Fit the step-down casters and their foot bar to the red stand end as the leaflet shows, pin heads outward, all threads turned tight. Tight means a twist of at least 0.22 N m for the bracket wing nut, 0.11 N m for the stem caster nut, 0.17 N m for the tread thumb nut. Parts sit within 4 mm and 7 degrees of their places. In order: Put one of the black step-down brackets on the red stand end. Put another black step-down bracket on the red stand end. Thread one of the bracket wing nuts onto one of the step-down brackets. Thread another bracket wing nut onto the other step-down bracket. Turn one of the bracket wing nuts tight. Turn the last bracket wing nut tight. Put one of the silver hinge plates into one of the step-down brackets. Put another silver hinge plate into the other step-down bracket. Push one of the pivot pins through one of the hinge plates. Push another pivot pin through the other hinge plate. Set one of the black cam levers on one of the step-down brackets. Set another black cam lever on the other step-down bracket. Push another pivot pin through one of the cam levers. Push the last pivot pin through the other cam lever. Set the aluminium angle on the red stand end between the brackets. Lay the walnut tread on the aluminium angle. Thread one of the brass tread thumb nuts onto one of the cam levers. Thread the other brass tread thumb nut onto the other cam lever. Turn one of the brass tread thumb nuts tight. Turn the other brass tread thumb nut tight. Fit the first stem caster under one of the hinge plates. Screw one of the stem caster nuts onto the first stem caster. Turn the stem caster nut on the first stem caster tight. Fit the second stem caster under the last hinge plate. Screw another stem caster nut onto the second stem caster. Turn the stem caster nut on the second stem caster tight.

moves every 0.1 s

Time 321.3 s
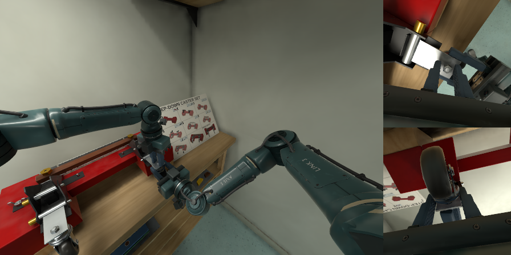C531 R467600343427501568432500427043e568561326 L469594342501600500594499465024e416530289 E485531

L500500500500437500500
L500500500500437500500e503491499
L500500500500437500500
L500500499500437500500
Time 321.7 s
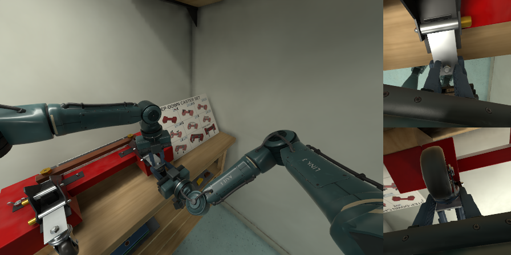C531 R467600343427501568432500427043e568561326 L469594342501600501586499552024e417526289 E485531

L500500499500436500500e503491499
L500500500500436499500
L500499500500437499500e503489498
L500500500500445500476
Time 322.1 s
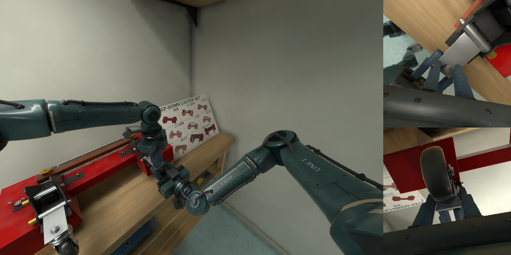C531 R467600343427501568432500427043e568561326 L469594342502600501512499599024e418523288 E485531

L500500500500487500500
L500500500500533500500
L499500500500558500500e496508501
L500500500500563500500
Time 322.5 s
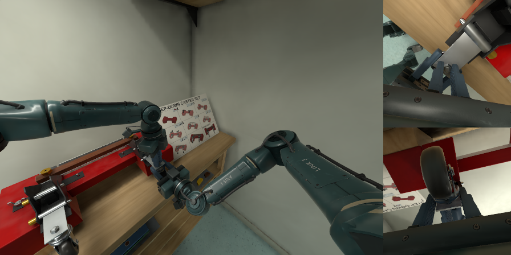C531 R467600343427501568432500427043e568561326 L469594342501600500534499594014e418524288 E485531

L500500500501563500500e497507501
L500500500501563500500
L500500500500563500500
L500500501500562501500e499507501
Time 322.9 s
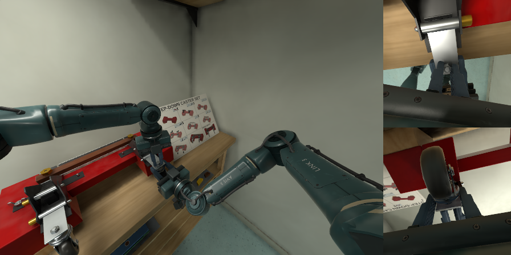C531 R467600343427501568432500427043e568561326 L469595342502600500595498532014e416528289 E485531

L500500501501563501500
L500500500501564500500e498505500
L500500500500563500500
L500500500500563500500e499504500
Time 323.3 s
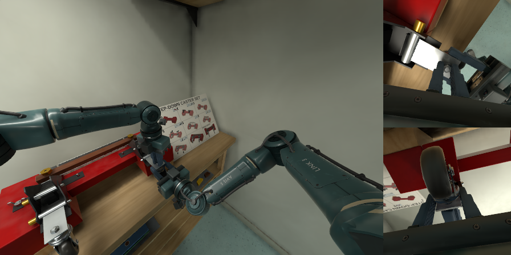C531 R467600343427501568432500427043e568561326 L469594342502600500584499446014e415530289 E485531

L500500500501563500500
L500500500501563500500
L500500500501563501500e500505501
L500500501501563501500
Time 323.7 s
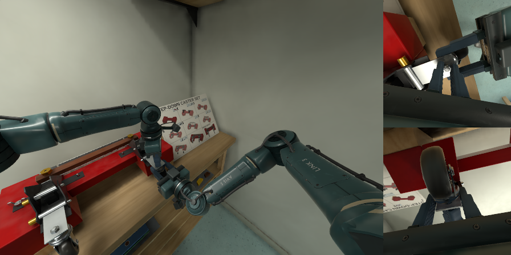C531 R467600343427501568432500427043e568561326 L469595342502600500510500401014e415533289 E485531

L500500501501563500500
L500500500500563500500e499504500
L500500500501563500500
L500500500501563500500
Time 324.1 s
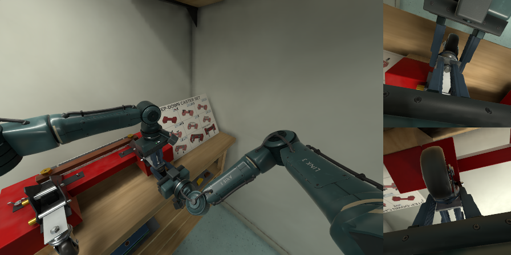C531 R467600343427501568432500427043e568561326 L469595342501600500429501430014e414535289 E485531

L500500500501563500500e500504501
L500500500500563501500
L500500500501563501500e500501500
L500500500501559500500
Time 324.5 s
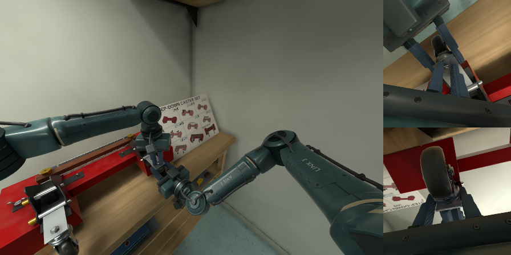C531 R467600343427501568432500427043e568561326 L469595342501600500401501512014e414536289 E485531

L500500500500538500500
L500500501500515500500
hold
hold
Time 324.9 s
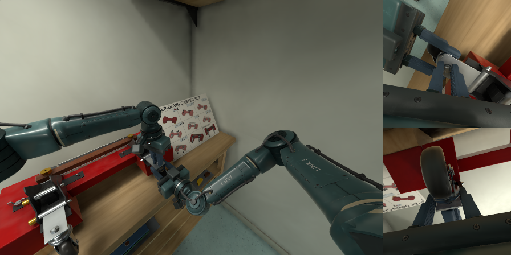C531 R467600343427501568432500427043e568561326 L469595342501600500411501545014e414537289 E485531

hold
L500500500500476500510e502496501
L500500500500452500500
L500500500500440500500
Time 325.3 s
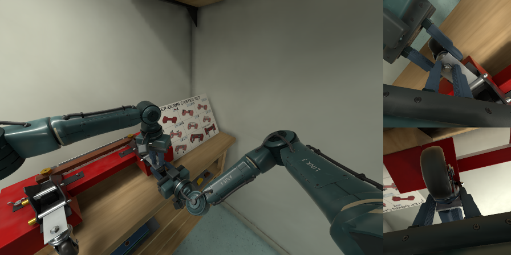C531 R467600343427501568432500427043e568561326 L469595342501600501401501514024e414536289 E485531

L500500499500439500500e501495500
L500500499500439500500
L500499500500439500500
L500500500500439500500e501496500
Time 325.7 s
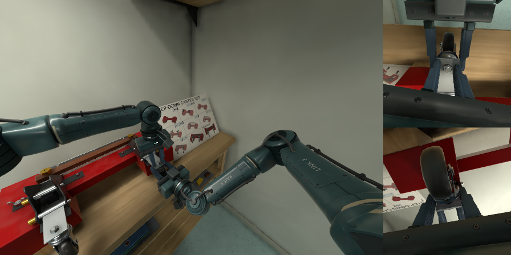C531 R467600343427501568432500427043e568560326 L469594342501600501425502433024e414535289 E485531

L500500500499439500500
L501500500500440500500e502494500
L500500500500439500500
L500500499500439500500e500495499
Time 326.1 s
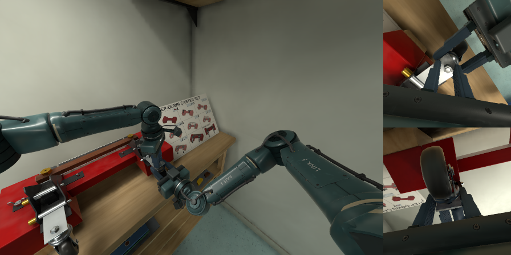C531 R467600343427501568432500427043e568561326 L469595342501600501503501400024e415533289 E485531

L500500499500439499500
L500500500500439499500e500494499
L500500500499439500500
L500499500499439500500e503493500
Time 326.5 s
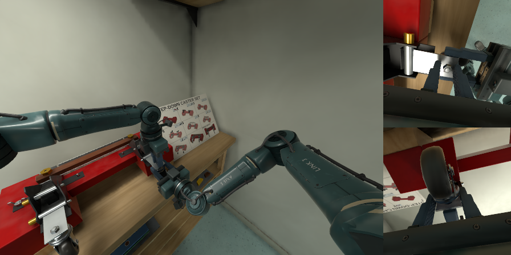C531 R467600343427501568432500427043e568561326 L469595342501600501578499438024e415531289 E485531

L500500500500439500500
L500500500500440500500e502492499
L500500499500440500500
L500499500500439500500e502492499
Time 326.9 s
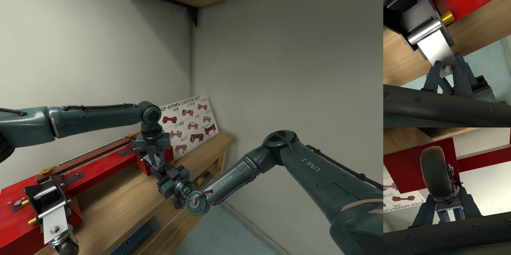C531 R467600343427501568432500427043e568561326 L469595342501600501598499519024e416528289 E485531

L500500500500447500476
L500500500500487500500
L500500500500530500500e499502500
L500500500500554500500
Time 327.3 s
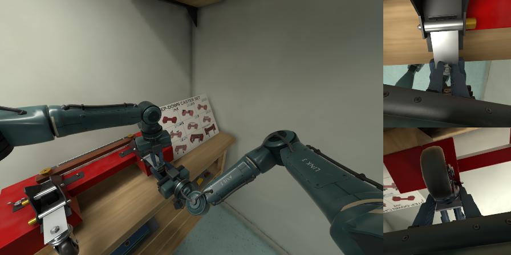C531 R467600343427501568432500427043e568561326 L469595342501600501591499541014e416528289 E485531

L500500500500558500500
L500500500500558500500e498505500
L500500500500559500500
L500500500500559500500
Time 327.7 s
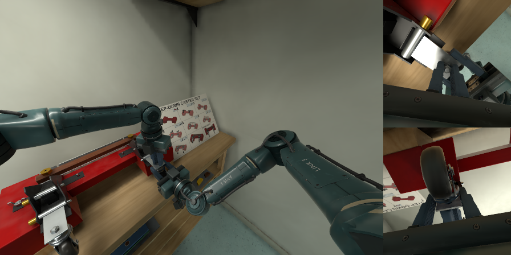C531 R467600343427501568432500427043e568561326 L469595342501600501592499460014e416530289 E485531

L500500500500558500500e498506500
L500500500501559500500
L500500500501559501500
L499500500501559501500e499503500
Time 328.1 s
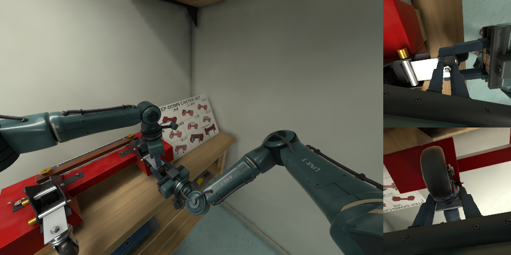C531 R467600343427501568432500427043e568561326 L470595342501600501532500405014e415533289 E485531

L500500500500559501500
L499500500500559500500
L500500500501557500500e499502500
L499500500501552500500
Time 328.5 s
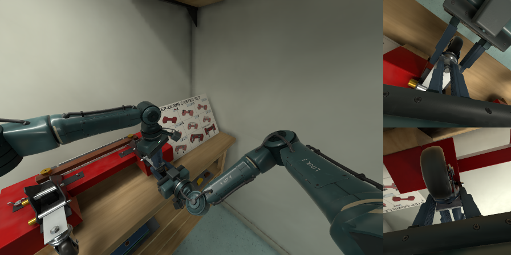C531 R466600343427501568432500427043e568561326 L469595342502600500451501413014e415534289 E485531

L500500501501546501500
L500500501501539501500
L500500501501532500500
L500500500500520500500
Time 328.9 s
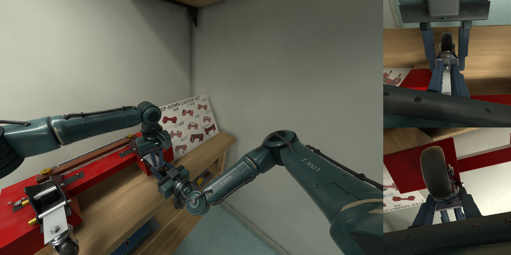C531 R467600343427501568432500427043e568561326 L469595342501600501412501452015e414536289 E485531

R500500500500500500500 L500500500500496500500
hold
L500500500500494500500
hold
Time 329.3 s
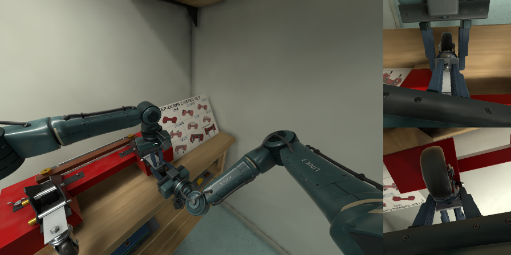C531 R467600343427501568432500427043e568561326 L469595342501600501414501449014e414536289 E485531

hold
R500500500500500500513 L501500499500500500514
hold
L500500500
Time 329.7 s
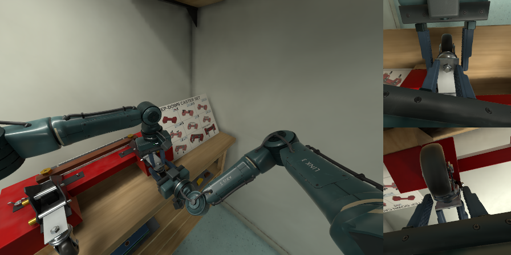C531 R466600343427501568432500427056e568561326 L469595342501600501414501449028e414536290 E485531

hold
L500499500
L500493500
L500487500
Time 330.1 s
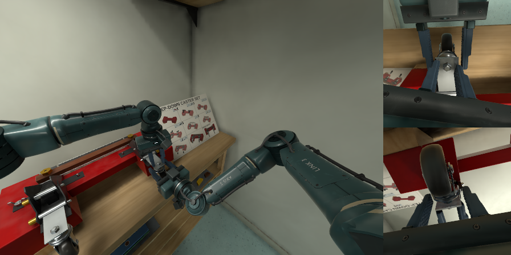C531 R466600343427501568432500427056e568561326 L469593342501600501414501449028e414536289 E485531

L500490500
L500496500
hold
hold
R506500494 L500493500
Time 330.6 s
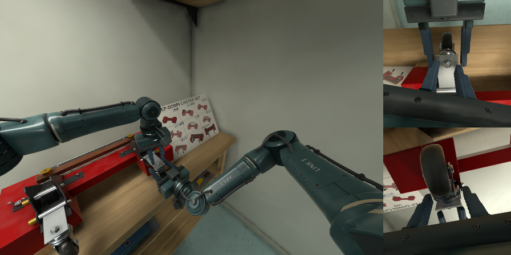C531 R467600343427501568432500427056e568561326 L469591342501600501414501449028e414535289 E485531

R513500488 L500484500500500500522
R519500482 L500473500e502483498
R522498479 L500466500
R526495475 L500466500
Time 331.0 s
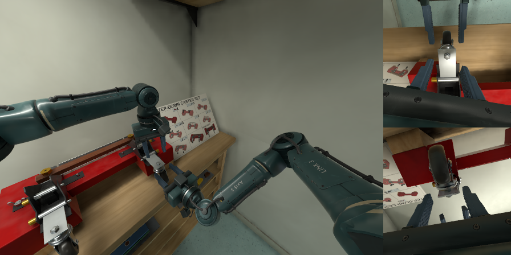C531 R475599335427501568432500427056e574561325 L469580342501600501414501449050e415529289 E485531

R529491472e530506489 L500471500
R527489474e530506488 L500479500
R522490479 L500486500
R516493485 L500493500
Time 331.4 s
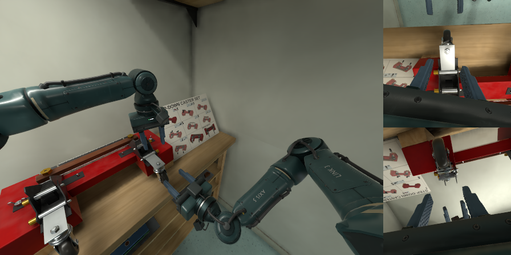C531 R485596325427502568432500427056e585563321 L469572342501600501414501449050e416525288 E485531

R511495490e513503493
R505498495e508504495
hold
hold
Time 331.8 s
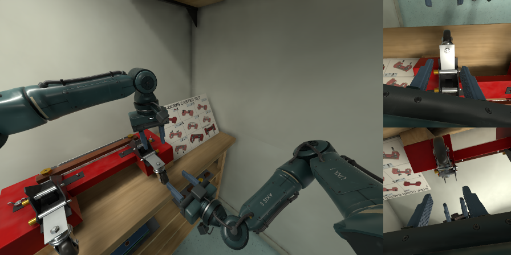C531 R488595323427501568432500427056e589564319 L469571342501600501414501449050e416524288 E485531

hold
hold
hold
hold
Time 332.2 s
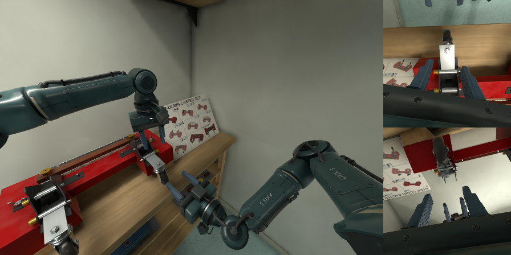C531 R488595323427501568432500427056e588564319 L469572342501600501414501449050e416525288 E485531

hold
hold
hold
hold
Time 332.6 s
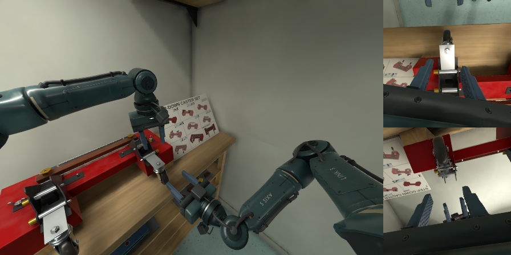C531 R488595323427501568432500427056e588564319 L469572342501600501414501449050e416525288 E485531

done
